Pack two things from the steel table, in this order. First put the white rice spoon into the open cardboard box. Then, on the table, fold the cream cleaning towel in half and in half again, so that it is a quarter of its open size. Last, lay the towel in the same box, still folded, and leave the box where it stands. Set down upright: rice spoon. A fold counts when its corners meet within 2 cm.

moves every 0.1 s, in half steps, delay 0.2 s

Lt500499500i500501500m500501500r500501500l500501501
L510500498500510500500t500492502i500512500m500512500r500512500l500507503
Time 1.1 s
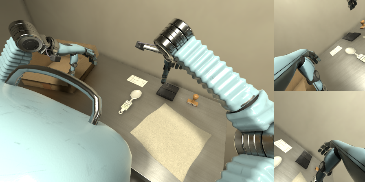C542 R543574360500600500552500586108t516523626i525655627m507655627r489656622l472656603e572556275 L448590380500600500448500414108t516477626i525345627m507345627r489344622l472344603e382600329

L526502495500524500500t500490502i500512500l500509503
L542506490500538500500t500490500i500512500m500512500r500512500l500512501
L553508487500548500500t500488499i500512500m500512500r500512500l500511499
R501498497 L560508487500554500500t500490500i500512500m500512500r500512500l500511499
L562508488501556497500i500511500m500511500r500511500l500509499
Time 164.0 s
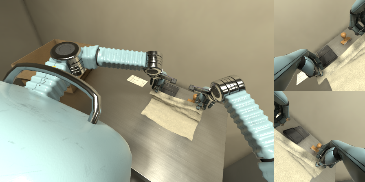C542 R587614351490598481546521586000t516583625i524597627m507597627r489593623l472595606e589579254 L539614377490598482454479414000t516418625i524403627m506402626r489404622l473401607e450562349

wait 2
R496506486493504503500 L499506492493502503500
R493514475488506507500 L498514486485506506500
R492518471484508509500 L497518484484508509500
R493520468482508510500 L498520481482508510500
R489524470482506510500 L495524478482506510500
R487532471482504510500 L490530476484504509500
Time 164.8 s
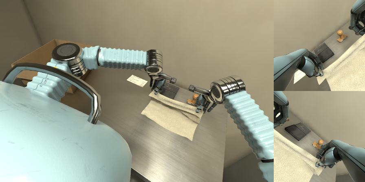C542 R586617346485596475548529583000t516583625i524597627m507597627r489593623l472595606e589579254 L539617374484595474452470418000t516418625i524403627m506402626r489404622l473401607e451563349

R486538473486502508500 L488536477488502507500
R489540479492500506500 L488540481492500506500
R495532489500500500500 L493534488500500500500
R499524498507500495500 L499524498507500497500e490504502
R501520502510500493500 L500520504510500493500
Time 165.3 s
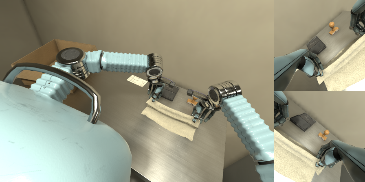C542 R582625339477590463548544576000t516583625i525597627m507597627r489593623l472595606e589581253 L536625368476590463452456424000t516418625i524403627m506402626r489404622l473401607e452567349

R502518504512500493500 L502518504512500493500
R502518504512500493500 L502518504512500493500
R502516504510500493500 L501514502510500493500
L501508502
L500504500
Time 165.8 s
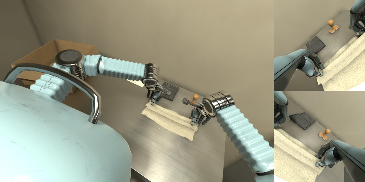C542 R583632340482594471550534580000t516583625i524597627m507597627r489593623l472595606e590585249 L537632369481594471450466421000t516418625i524403627m506402626r489404622l473401607e450569350

hold
hold
R502476505507500497500 L502476505507500495500
R507454510514500492500 L507452512514500492500
R508442514517500488500e504476489 L508440514518500490500
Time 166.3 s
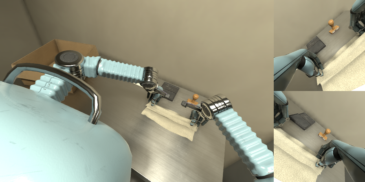C542 R583633340484595473551531580000t516583625i525597627m507597627r489593623l472595606e590586248 L537633369483595473449468420000t516418625i524403627m506402626r489404622l473401607e449570351

R509442516518500490500 L509442516517500488500
R513450520518500490500 L513452520519500488500
R515462524519500488500 L518462525519500488500
R519478529519500488500 L519476529519500488500
R521492532518500490500 L519492533518500490500e504504500
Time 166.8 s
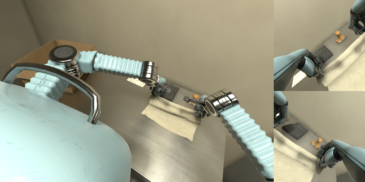C542 R586619345492599488553514584000t516583625i525597627m507597627r489593623l472595606e591581246 L540619374492599488447486416000t516418625i524403627m506402626r489404622l473401607e447565350

R519512533514500492500 L519514533514500492500e509510500
R517528530510500493500 L517528530510500493500
R510530518 L511530515503500497500
R501526502498500501500 L501524502498500501500
R491516484492500506500 L489514485492500506500
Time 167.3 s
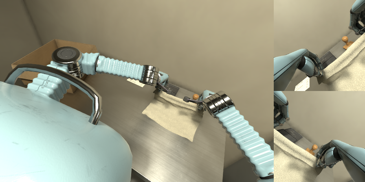C542 R592620355502600502553497585000t516583625i525597627m507597627r489593623l472595606e590586248 L546620383501600502446502416000t516418625i524403627m506402626r489404622l473401607e449569350

R483508472488500507500 L482508473486500508500
R480504469486500508500 L480504469486500508500
R481504471484500509500 L483506470486500508500
R484508474484500509500 L485508476485500511500
R489510479484500509500e500488500 L487510480485500511500
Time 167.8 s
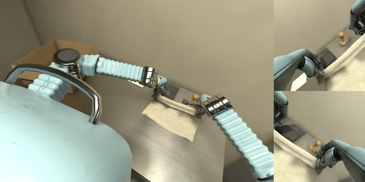C542 R589624350497600494553506585000t516583625i524597627m507597627r489593623l472595606e591586247 L543624379496600494447493416000t516418625i524403627m506402626r489404622l473401607e448568351

R489512481486500508500 L488512481486500508500
R488512481486500508500 L488512481486500508500
R488512481487500510500 L488512481486500508500
R488512483487500510500 L490512482488500507500
R491512484488500507500 L491512484488500507500
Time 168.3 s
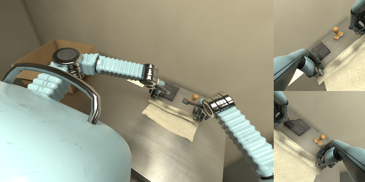C542 R585627343488597481552522583000t516583625i525597627m507597627r489593623l472595606e591584248 L539627372488597481448477418000t516418625i524403627m506402626r489404622l473401607e448568350

R492512486489500505500 L492512486490500507500
R493510488489500505500 L492510486490500507500
R491508489492500506500 L493510488492500506500
R495504493495500504500 L495506493495500504500
R498502496
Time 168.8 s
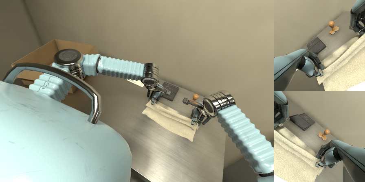C542 R582630339482594470550535579000t516583625i525597627m507597627r489593623l472595606e590584249 L536630368481594470450465421000t516418625i524403627m506402626r489404622l473401607e449569350

L499498498
hold
hold
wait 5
R503484507507498495500 L503484507507500495500
R509468516516498491500 L507468512515498489500
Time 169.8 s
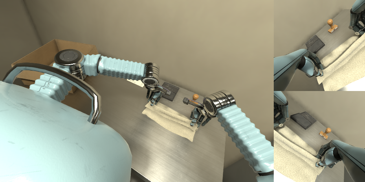C542 R582631338480593468549538578000t516583625i525597627m507597627r489593623l472595606e590584249 L535631367479593468451462422000t516418625i524403627m506402626r489404622l473401607e449569350

R511456519519498489500 L509456516519498488500e488476499
R512456519520498487500 L510456518521498489500
R515458524522498486500 L513458520521496489500
R515462529523498488500 L514462522520498487500
R518470531521498489500 L515470530522500486500
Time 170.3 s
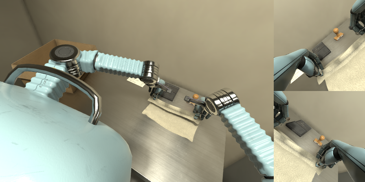C542 R585621343490598483551520584000t516583625i525597627m507597627r489593623l472595606e591582247 L538622371489598483449479416000t516418625i524403627m506402626r489404622l473401607e447565350

R522482534520500487500e500502500 L520482535521500489500
R523504538517500488500e498510505 L523506538518500490500
R521524537514500492500 L522524536514500492500
R515534529 L515534529
R509532516502500499500 L507532516
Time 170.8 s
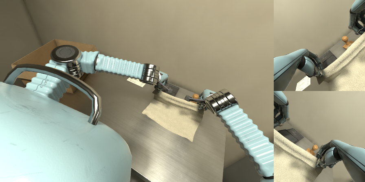C542 R591617354501600500551500586000t516583625i525597627m507597627r489593623l472595606e591583247 L544618381499600501449500414000t516418625i524403627m506402626r489404622l473401607e448565350

R500522500495500504500 L500522500495500502500
R493512488488500507500 L493512488487500506500
R490506482484500509500 L490506482484500509500
R489508481484500509500 L488506481484500509500
R490508482486500508500 L490508482486500508500e505488498
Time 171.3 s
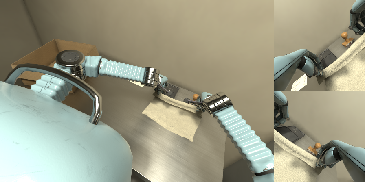C542 R592624355498600496551505586000t516583625i525597627m507597627r489593623l472595606e590586250 L545624383497600496449495414000t516418624i524403627m506402626r489404622l473401607e450569350

R492508486486500508500 L492508486486500508500
R491508489488500507500 L493510488486500508500
R493510490488500507500 L493510490488500507500
R493510490488500507500 L494510492490500507500
R493510490488500507500 L493510490490500507500
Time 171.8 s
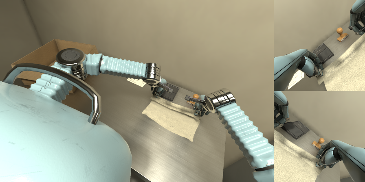C542 R589626350490598483550519585000t516583625i525597627m507597627r489593623l472595606e589585251 L542627378490598483450480416000t516418625i524403627m506402626r489404622l473401607e451568350

R494510492487500506500 L493510490488500507500
R494510492489500505500 L495510489488500507500
R496510491490500507500 L496510491490500507500
R494508492492500506500 L494508492491500504500
R496504495495500502500 L496504495495500502500
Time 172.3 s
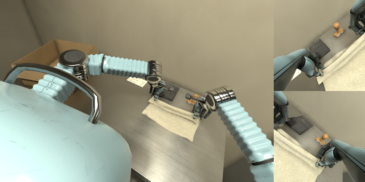C542 R587629347484595473548532582000t516583625i525597627m507597627r489593623l472595606e588584254 L540630375483595472452468419000t516418625i524403627m506402626r489404622l473401607e453569349

hold
hold
hold
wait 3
R498510490504504498500 L503510497502504499500
R496518480507508497500 L504518494505506498500
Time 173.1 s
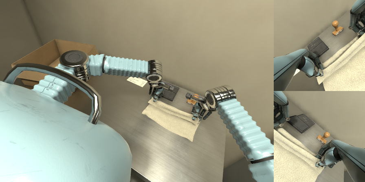C542 R586630346482593469547536581000t516583625i525597627m507597627r489593623l472595606e588584255 L540630374481593469452464420000t516418625i524403627m506402626r489404622l473401607e454569349

R497518477508508494500 L504520494510506493500
R498514481510506493500 L500512496514506492500
R495508489515502489500 L498508496515504489500
R497504493520500487500 L496506495519500488500
R495504493520500487500e508506468 L496504495520500487500
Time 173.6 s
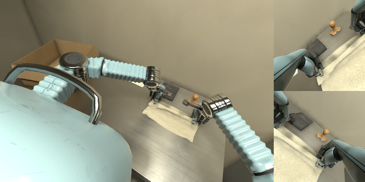C542 R586634343484596477553528580000t516583625i525597627m507597627r489593623l472595606e590587249 L541634373484596477447472420000t516418625i524403627m506402626r489404622l473401607e452571350

R498502495520500487500 L498502495520500487500
R498502496517500488500 L498502496517500488500
R498504496512500493500 L497502497513500490500e490506502
R497502499507500497500
hold
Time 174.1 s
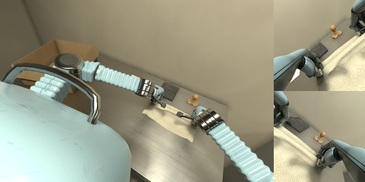C542 R586635342497600495555506583000t516583625i525597627m507597627r489593623l472595606e592589241 L541635373496600494445493417000t516418625i524403627m506402626r489404622l473401607e446574351

L502498499500500500500
hold
L500500500
hold
R500504500 L499504498
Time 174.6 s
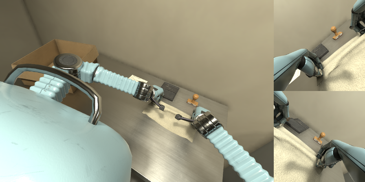C542 R586635342498600498555503583000t516583625i525597627m507597627r489593623l472595606e592590240 L541635373498600498445497417000t516418625i524403627m506402626r489404622l473401607e446574351

R500508500 L499508498
R499508498 L499510498
R499506498 L500506500
L500504500
R500504500
L498504501
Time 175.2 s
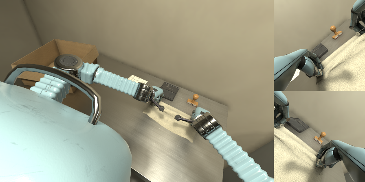C542 R586636342498600498555503583000t516583625i525597627m507597627r489593623l472595606e592591240 L541637373498600498445497417000t516418624i524403627m506402626r489404622l473401607e446575351

R500504500
R499498498t501502499i500498500m500499499r500502500l500502500 L497506497
R498494495t500497501i500503501m500503500r500508500l500508500 L496506495t501498499
R498494495t500491502i500506501m500506500r500511500l500510500 L496504495t501500500i500499500m500499500r500498500l500498500
R498496495t500493501i500506500l500509500 L496504495t500506502i500495501m500495501r500493500l500493500
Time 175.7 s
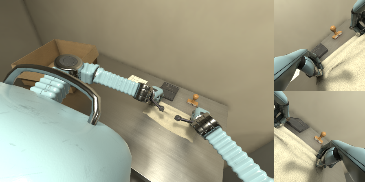C542 R585637342498600498555503583000t516583625i525597627m507597627r489593623l472595606e592591240 L541637373498600498444497417000t516418624i524403627m506401626r489404622l473401607e446575351

R496498495t500492500i500506500m500505500r500507500l500507500 L496504495t500510502i500492501m500493501r500490500l500490500
R496498495t500496500r500503500 L495504493t499512504i500490501m500491501r500490500l500490500
R497498497t500495502i500504500m500505500r500505500l500505500 L495506493t499511503i501490500m500492500
R497500497t500496502i500506500m500506500r500506500l500506500 L496506495t499509501i501490500m501491500r500494500l500494499
R496500495t500498500 L494506496t501506497i501492500m501493500
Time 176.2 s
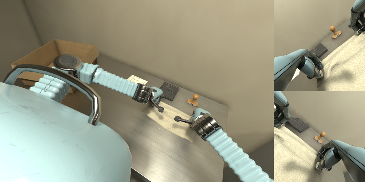C542 R585636341498600498555503583015t516573626i525605627m507605627r489606623l472609607e592591238 L540637371498600498444497417014t516426627i524396627m506395627r489394622l473391607e445575352

R498498495t500496499i500505500m500505500r500505500l500505500 L493506494t502501496i500492500m500492500r500495500l500495500
R498498495t500495499 L494504496m500494501
R496500495t501498499i500504500m500504500r500504500l500504500 L494504496t500503502i500493501m500494501r500496500l500496500
R496500495t501497499m500503500 L496506495
R496500495t500496500i500504500m500503500r500503500l500503499 L496506495t499504500i500495500m500495501r500496500l500496500
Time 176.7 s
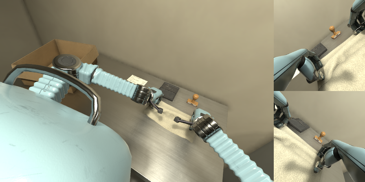C542 R584636339498600498555503583031t516565628i525613627m507613627r489614623l472616607e593590238 L539637370498600498444497417031t517432624i525384627m507384627r489386622l472384606e444575352

R498500495t500495500i500504500m500504500r500503500l500503499 L496506495t500505498
R498500496t500495500i500505500m500505500r500505500l500505500 L494506496t500507499i499496500m500495501r500496500l500496500
R498500496t500496500 L494506496t500505500i499496501m500495501r500496500l500497500
R496500495t500495500i500504500m500505500r500505500l500505500 L496506495t499507500i500495500m500494500r500495500l500495500
R496500495i500503500 L495506493i500496500
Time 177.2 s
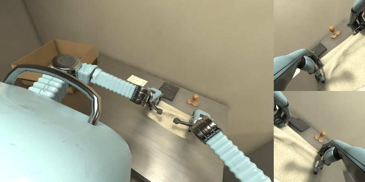C542 R583636338498600498555503583042t516560627i525619627m507619627r489619623l472622606e593590237 L538637369499600498444498417044t517439627i525377627m507378627r489381622l472378606e444575352

R498500496 Lt500504500i500498500
R499498498 L497506497m499499501
Li500501500m499500501
Lt500497500m500500501r500502500l500502500
Lt500494500i500504501m500502501
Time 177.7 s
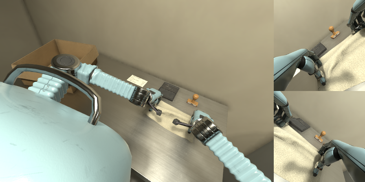C542 R582636337498600498555503583051t516556628i525623627m507623627r489624623l472627606e593590236 L538637368499600498444498417055t516444628i524373627m506373627r488376622l472373606e443575352

Rt500499500i500499500m500499500r500499500l500499500 L497504499t500491500i500506501m500503501
R500492500t500499500 L497492499m500504500r500501500l500501500
R500484500t500503500i500496500m500496500r500496500l500496500 L498480501t500495499i500505500m500504500r500502500l500503500
R501486502t500503500i500499500m500499500 L501480502500500500500t500491498i500509499m500509499r500508500l500508500
R502494505502500499500t500504500i500496500m500496500r500496500l500495500 L501490502m500508500r500508500l500508500
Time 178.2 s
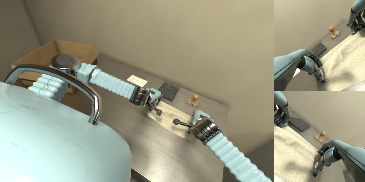C542 R582635337498600498555503583050t516556628i525622627m507623627r489623623l472626606e593590236 L537636368498600498445497417043t516436628i524378628m506375627r489378622l472375606e443574352

R505500507t500504499i500496500m500495500r500496500 L502498504502500499500t500503500i500503500m500503500r500504500l500503500
R502502505t500501500i500499500m500499500r500495500l500496500 Lt500504501i501501501m500504501r500501500l500501500
Rt500501500i500499500m500499500r500499500l500499500 Lt500506501
Rt500502500i500498500m500499500 Li500501500
Rt500501500i500499500r500499500l500498500 Lt500500499i500502500m500502500r500502500l500501500
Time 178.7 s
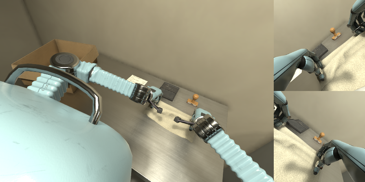C542 R583634338499600498555502583040t516561627i525617627m507617627r489616623l472620606e593589237 L538633368499600499445498417031t516433627i525386627m506384627r489386622l472383606e443573352

R501500502t500508501i500488500m500488500r500488500l500488500 L500500500
R505500507502500499500t500511499i500488500m500488500 L501500502502500499500t500499500r500501500
R506500508t500510499i500490500m500490500r500495500l501495500 L502500504502502499500
R508500508501502497500r500497500l501498500 L503500501502502499500
R506498508t500503499 L501500502
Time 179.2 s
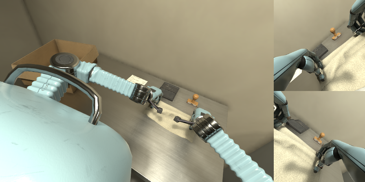C542 R584634339499600499555501583023t516568628i525607627m507608627r489607623l472609606e593590237 L538633369499600499445499417029t517433626i525388628m506388628r489387622l472384606e443573352

R506498508502502499500l500498500 L501500502501500497500
R507500510504502498500 L502500504501502497500
R507500510
R504504505 L501502502502500499500
R503506501 L500508500
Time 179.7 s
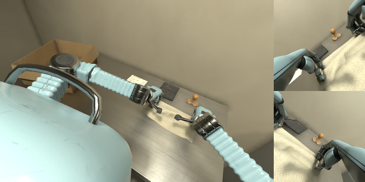C542 R586633342500600501557499582012t517575626i525603627m507604627r489604623l473607606e592591239 L539634369500600500443500418030t516434627i525388628m506388628r489387622l472384606e442574352

R500506500
L500502500
hold
R499500498
hold
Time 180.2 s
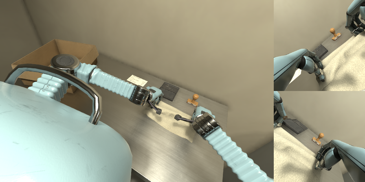C542 R586635343501600501557499582013t517574626i525603627m507604627r489604623l473607606e592591239 L539635370501600501443501418030t516434627i525388628m506388628r489387622l472384606e443575352

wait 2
R500502500 L499502498
R500508500 L499506498
R500512500 L500510500
R500510500
R499506498
R499506498
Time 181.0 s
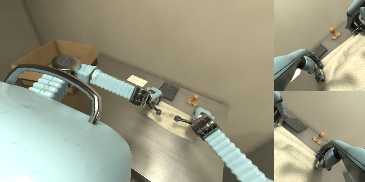C542 R586637343501600501557499582013t517574626i525603627m507604627r489604623l473607606e592592239 L539636370501600501443501418030t516434627i525388628m506388628r489387622l472384606e443576352

L499502498
hold
R499506498t499497501i500503500m499503500r500503500l500503500 L500502500
R497508497t499496501i500504500m499504500 L500502500
R496508495t499494503i500506500m499506500r500505500l500505500 L500504500
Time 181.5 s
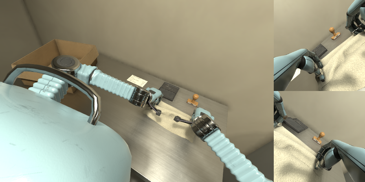C542 R586637343501600501557499582013t516575626i525604627m507604627r489604623l473607606e592593239 L539636370501600501443501418030t516434627i525388628m506388627r489387622l472384606e443576352

R497508493t500494501i500506500m500506500 L500504500
R497508493t501495498i500506500m500508500r500505500l500505500 L500504500
R497510493t502500496i500502500 L500506500m501500500
R495508493t502496498i500503500m501508500r500505500l500505500
R495506493t501492500l500503500 Lt500500499
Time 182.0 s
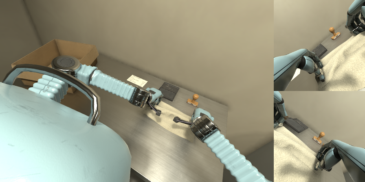C542 R586637342501600501557499582024t516572625i525612627m506612627r489611623l473614606e592593239 L539637370501600501443502418029t516434627i525388628m506388627r489387622l472384606e443576352

R498506495t500493502i500504500m501507500r500504500l500504500
R498508495t498493503m500505501 Li499500500
R497508493t499493501i500505501m500506501r500505500l500505500 Lt499501500
R496510491t499495498m500502501
R497512493t501502496i500501500m500497500r500502500l500501500 Lt499505500i500497500m499497500r500497500l500498500
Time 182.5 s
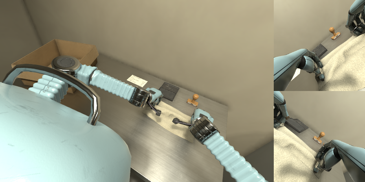C542 R585636341501600502557498582039t516564629i525617627m507621627r489617623l473620606e592593238 L539637370501600501443502418027t517432626i525388627m507388627r489387622l472384606e443577352

R497508493t501499498i500503500m500499500r500503500l500503500 L497506499
R497508493t500491499i500505500m500502500r500505500l500505500 L496506495t500508501i500494500m499494500r500495500l500496500
R498508495t499485500i500506500m500504500 L496506495t500509501i500494500m500494500r500497500
R496508495t498483500l500503500 L494506496t500511501i501492500m500492500r500495500l500495500
R495508493t498481499i500505500m499505500r500503500l500503500 L494506496t500509500i501494500m500494500r500497500
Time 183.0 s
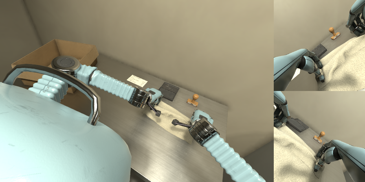C542 R584637339501600502557498582040t518567626i525623627m507623627r489623623l473626606e592593237 L539637369501600501443502418036t516437627i524384627m506384627r489383622l472381606e443577352

R495510493t498481498r500504500l500503500 L495508493t500509500i500496500m500493500r500495500l500495500
R497510493t499481498i500503500m500504500r500505500l500504500 L495508493i500499500
R497510493t499480497i500504500m500504500r500506500l500506500 L495506493t501509500i500497501m501493501r500495500l500495500
R497510493t499482497i500503500 L496506495
R497508493t500483496i500504500m500504500r500505499l500505500 L496506495t501509499i500496500m501494500r500495500l500495500
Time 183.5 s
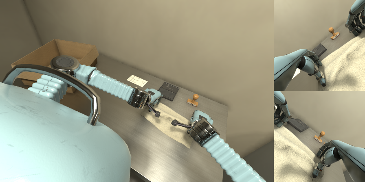C542 R583637338500600501557499582063t516550628i525629627m506629627r489629623l472632607e592593236 L538637368501600501443501418055t516447628i525377627m506374627r488377623l472374607e442576352

R497508493 L496508495m500495500
R497508493t500488496i500504500m500505500r500504500l500504500 L493506494t500508499i500494499m500493500r500495500l501495500
R495508493i500503500r500503500 L493506494t500508499i500493499
R495506493t499490496i500505500m500505500r500504500l500504500 L496508495t500510499i500491500m499493500r500495500l500496500
R498506495r500503500 L496508495i500491500
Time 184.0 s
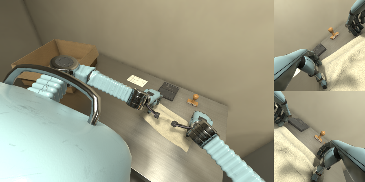C542 R582637336500600501557499582083t516536627i525635628m506635627r488636622l472639606e593592235 L537637366501600501443501418069t517454628i525372627m507366627r488370623l472367607e441576352

R499508494t500493497 L494506496t499506499m499496500
Rt500495497 L495506498t500497500i500504500m500501500r500504500l500504500
Lt500491501i500509501m500504500
R499506498t499497498 Lt500489501i500509501m500505500
Rt499497498
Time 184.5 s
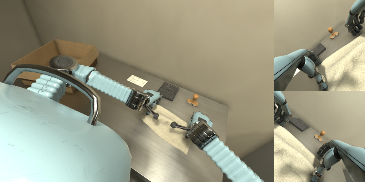C542 R581637335500600501557499582089t516534626i525639628m506639627r488639622l472643606e593592234 L536637365501600501443501418079t516460627i525366627m506363627r488368623l472366607e441576352

Rt499498498 Lt500494501i500504500m500503500r500503500l500502500
Rt500499498 Lm500503500r500504500l500504500
Rt500499498 Lt500498500r500504500
Rt500499498 Lm500502500r500503500l500503500
hold
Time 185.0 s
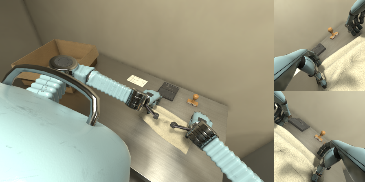C542 R581637335500600501557499582086t516537627i525639628m506639627r488639622l472643606e593592235 L536636365500600500443501418063t516451628i525374628m506368627r488373623l472371607e441576352

Lr500502500l500502500
hold
R502506499t499491497i500504500m500504500r500505500l500504500 L498504501t500499500
R502490499 L498490501t500501500i500498500m500499500r500498500l500498500
R500472500t500502499i500495500m500495500r500495500l500495500 L499472503t500496500i500504499m500505500r500505500l500504500
R499456503498502501500t500511501i500489500m500488500r500488500l500488500 L505456507498504501500t500488499i500511499m500512500r500505500
R501452506495506504500t500512501i500489500m500488500r500488500l500489499 L510452513493506505500i500511500m500512500r500505500
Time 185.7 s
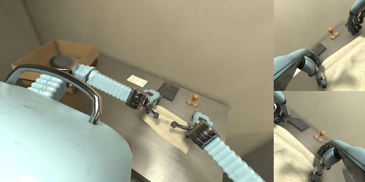C542 R582635335500600500557500582090t516536627i525642628m506642627r488643623l472646606e593592234 L536635365500600501443501418063t516451628i525374628m506370627r489376623l472373607e441576352

R502462510490508507500t500512500i500489500m500488500r500488500l500489499 L514462522491506508500t500490499i500505500m500510500r500505500l500505500
R502474510488508507500t500512500i500488500m500488500r500488500l500488500 L515472524488508507500i500502500
R502484510490506507500t500512499i500488500m500488500r500488500l500488500 L516484521488508507500i500502500m501500500r500507500l500508500
R501490508492506506500t500503500i500500499m500499500r500495500l500495500 L512490519492506506500t500496500i500504500m500501500r500501500l500501500
R502496504493504505500t500502500i500499500m500499500r500495500l500495500 L508496509495504504500t500499500i500501500m500501500
